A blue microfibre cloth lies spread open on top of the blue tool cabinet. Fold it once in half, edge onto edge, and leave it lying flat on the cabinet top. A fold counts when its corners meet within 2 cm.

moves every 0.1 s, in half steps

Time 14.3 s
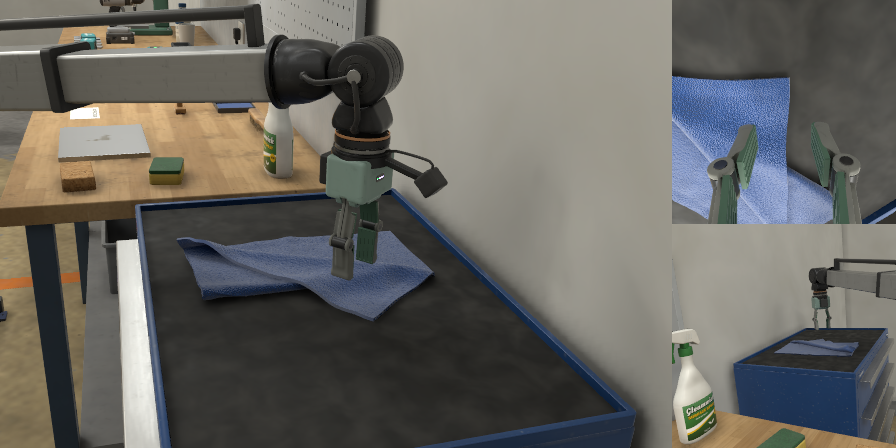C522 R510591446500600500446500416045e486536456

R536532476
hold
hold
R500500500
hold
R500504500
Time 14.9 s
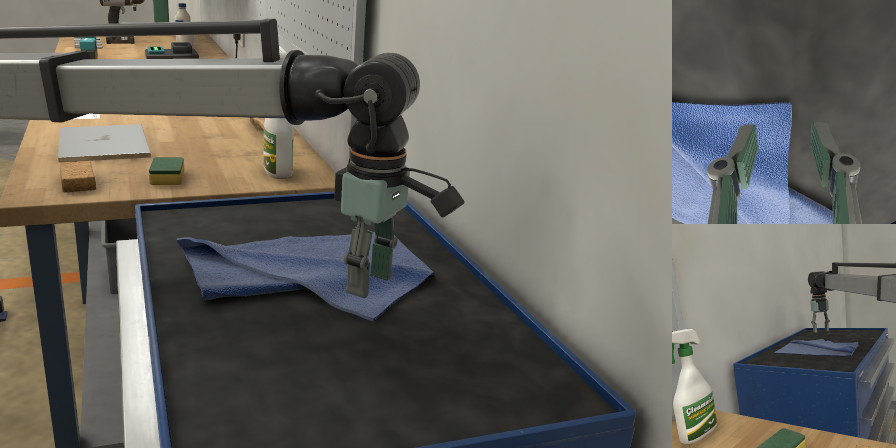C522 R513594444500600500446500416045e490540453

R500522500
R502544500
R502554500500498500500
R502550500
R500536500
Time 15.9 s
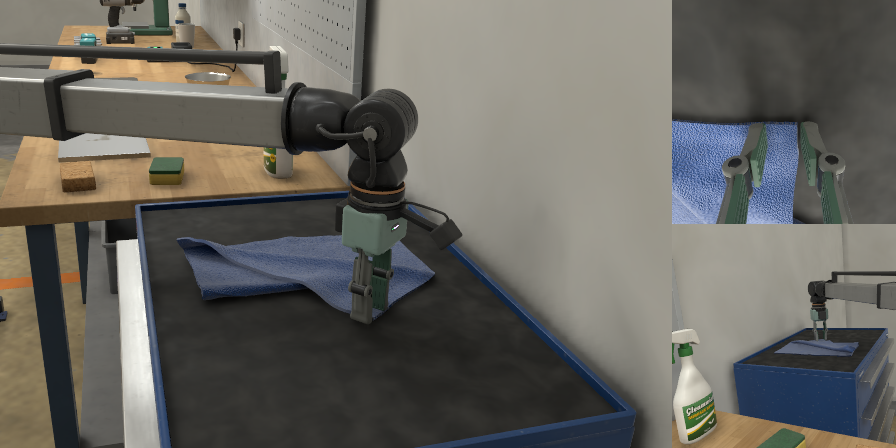C522 R514605445500600501447501416026e491549453

R507508511
R507508509498500502490
R509508513500500502490
R509508513500500502494
R507508511500500500495
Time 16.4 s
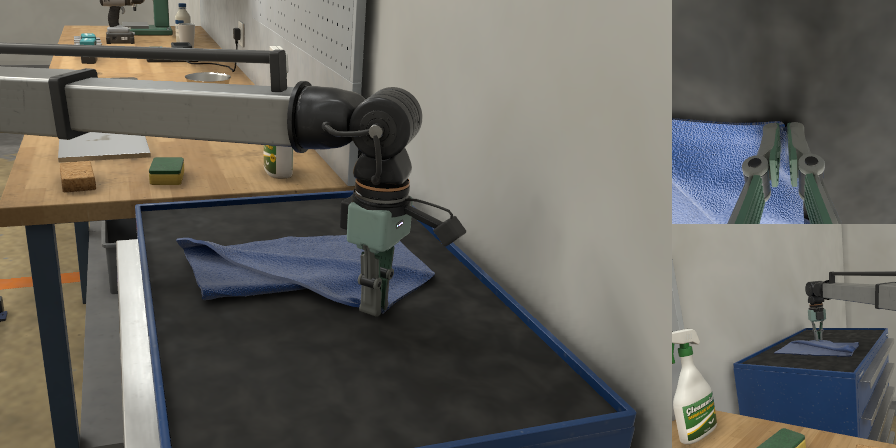C522 R516605448500600500446500416006e492549456

R506508506
hold
hold
R502506500500500500490
R502500502
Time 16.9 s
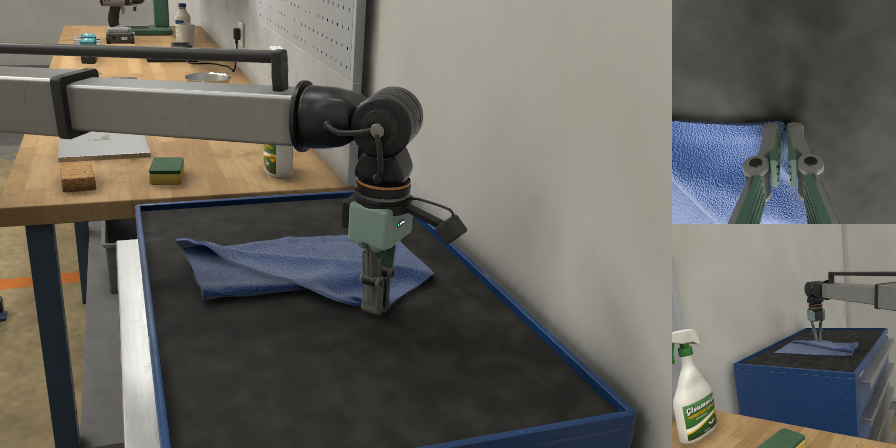C522 R516604448500600500446500416005e493549457

R504482506
R505460514500498500500
R506436528494490500500
R507422545488482497500
R510422563480472497500
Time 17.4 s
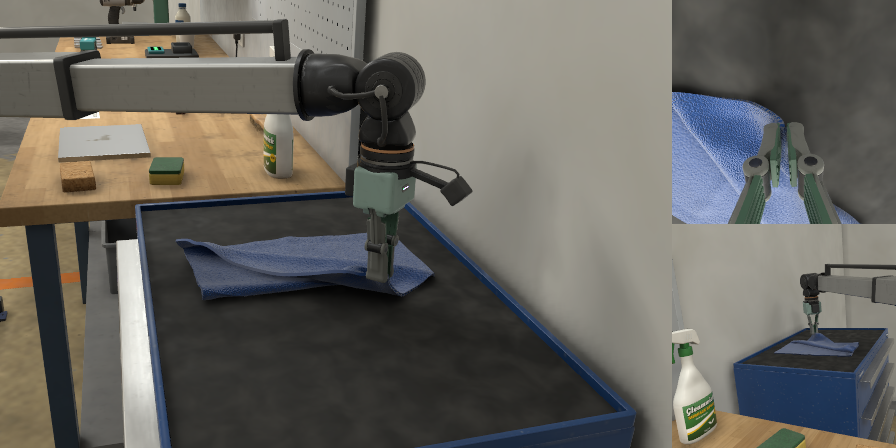C522 R517594454501600496452497412005e493541462

R511430577476466496500
R512440581474462496500
R512446583472460498500
R512452585472462498500
R514454589472462500500
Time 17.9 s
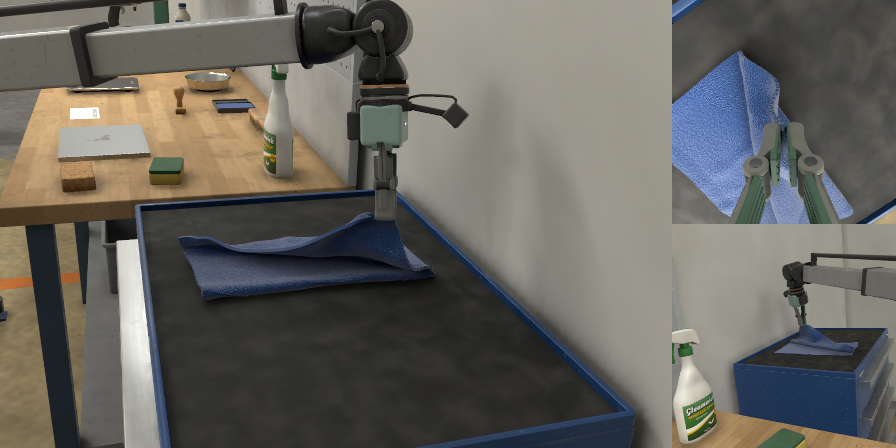C522 R520581472507597477478479405005e492530487

R515464597472462502500
R515478597472464504500
R511490571480476503500
R505496536
hold
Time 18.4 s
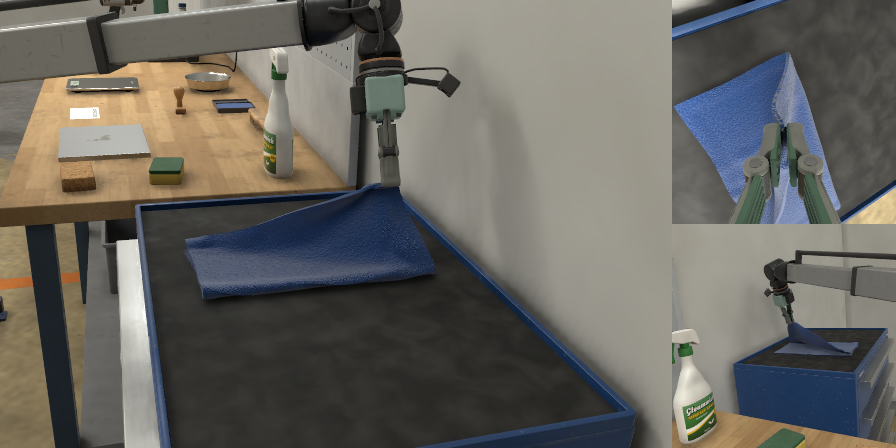C522 R522577487512593464496464407005e491528510

R500500500500498500500
hold
hold
hold
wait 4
R506518532490488503500
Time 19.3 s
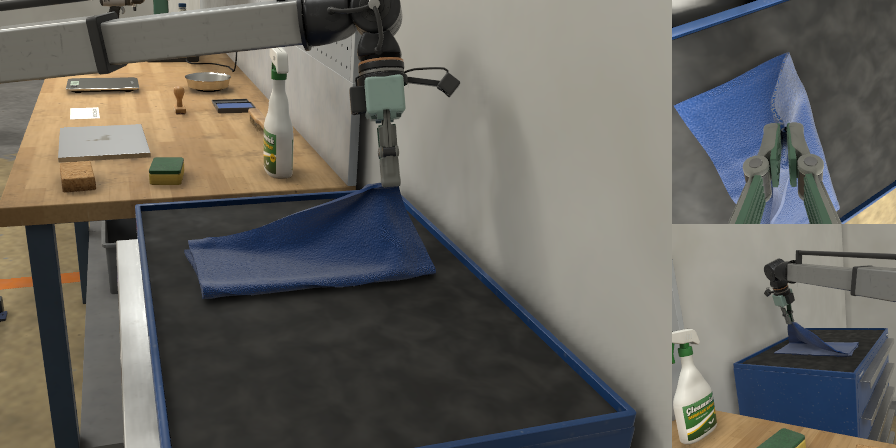C522 R522577487512593464497464407005e491528510

R509538565479476507500
R512562585469468508500
R512574579467466508500
R508580561471468508500
R507584545475472508500
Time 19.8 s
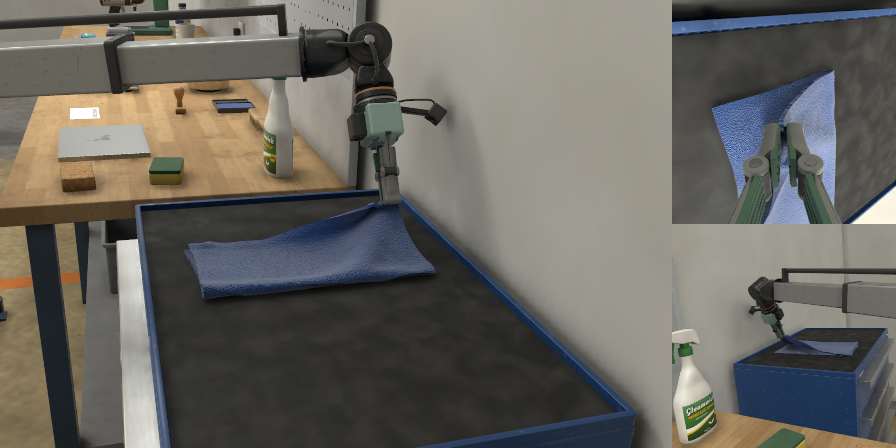C522 R524591502517585449520447418005e490543530

R504576528483482507500
R501564514492492503525
R502540504
R500516498
R503498490
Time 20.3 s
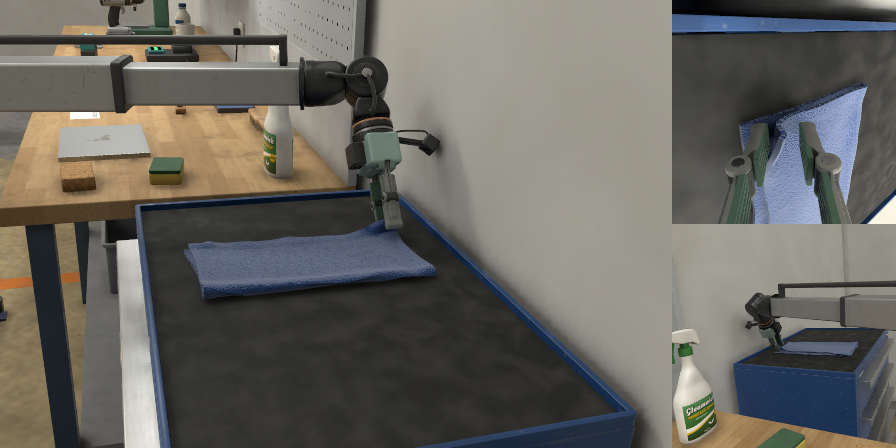C522 R525601505518582445525443422030e489555536

R505490484
R505490484
hold
hold
hold
hold
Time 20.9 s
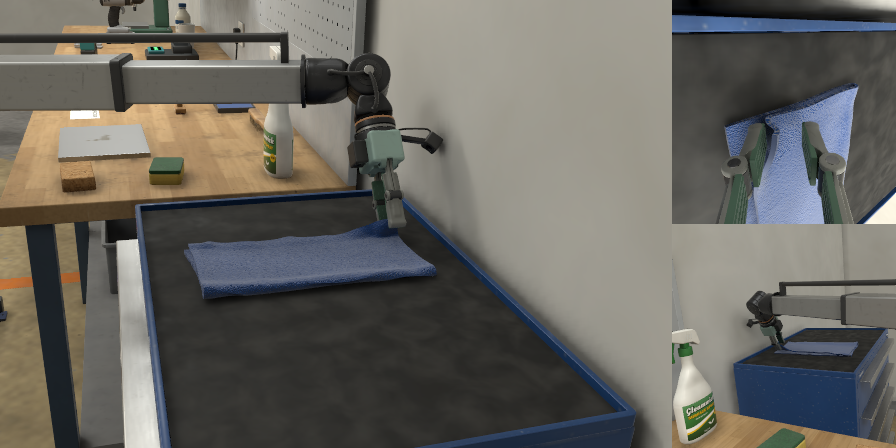C522 R525600503518582446525443422030e490554534

R497482508502500500500
R493464516504500502500
R484444523514500505500
R474436524524500508540
R464432524533500510540
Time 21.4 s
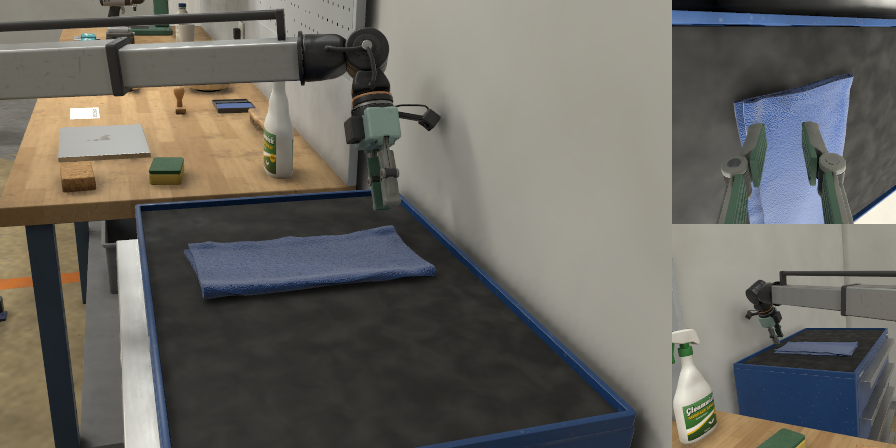C522 R522590506515587453527451417033e489545534

R452428525537500511540
R440432522539500513540
R431438517539500513531
R429450511535500511500
R433462509531500510500
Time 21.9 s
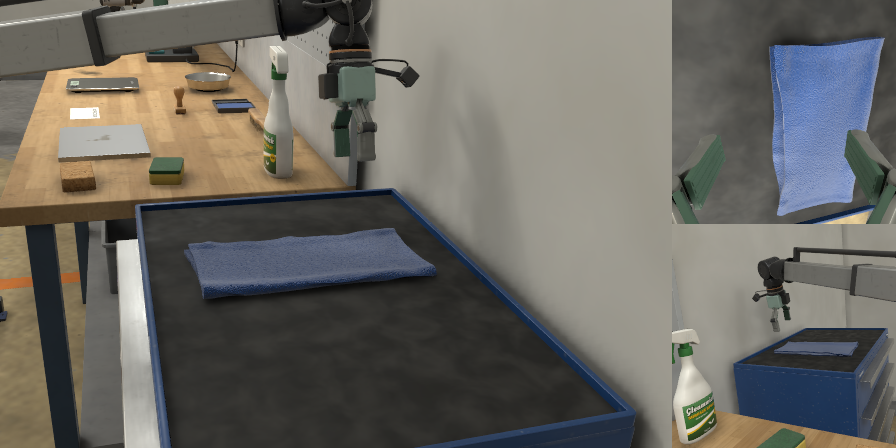C522 R509577510507598479530478407096e481527524

R454476505
hold
hold
R500502500502500500500
hold
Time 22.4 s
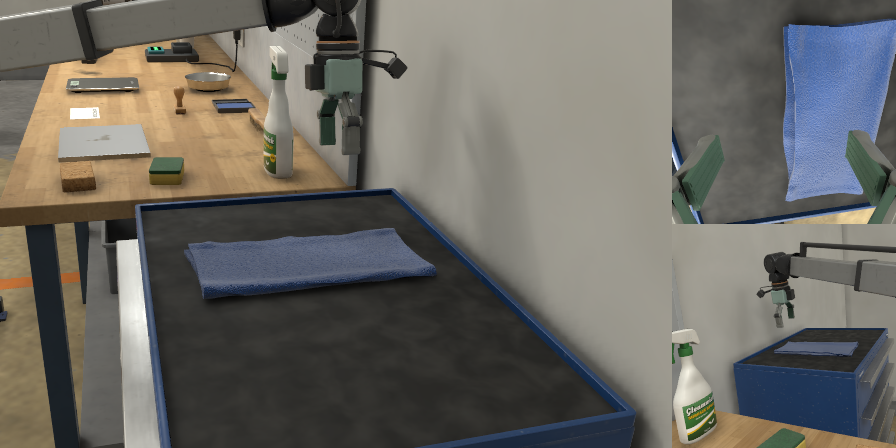C522 R504575510505599486531485406096e477523520

R500500500
hold
hold
hold
hold
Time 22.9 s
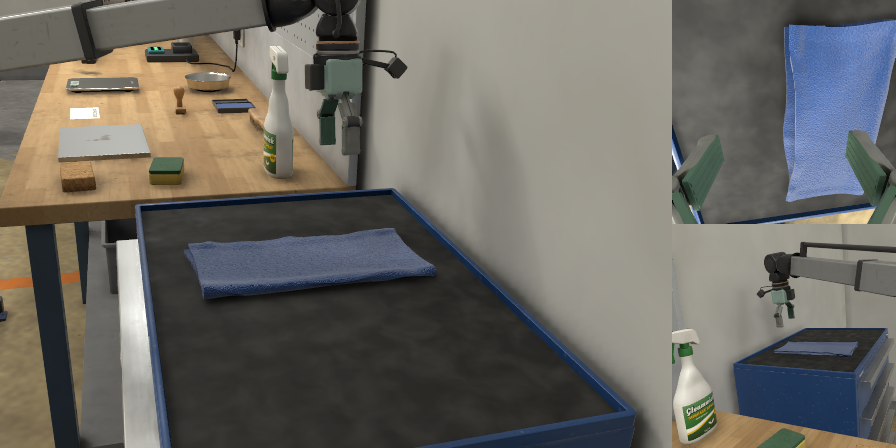C522 R504575511505599486531485406096e477523520

hold
hold
hold
hold
hold
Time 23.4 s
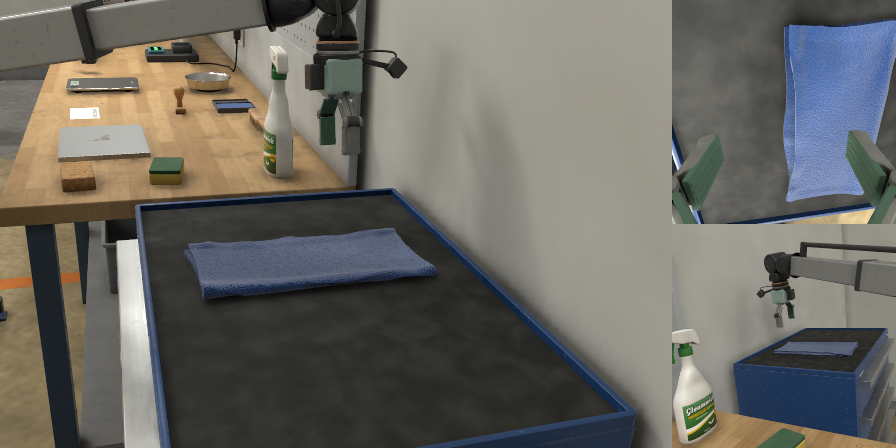C522 R504575511505599486531485406096e477523520

done
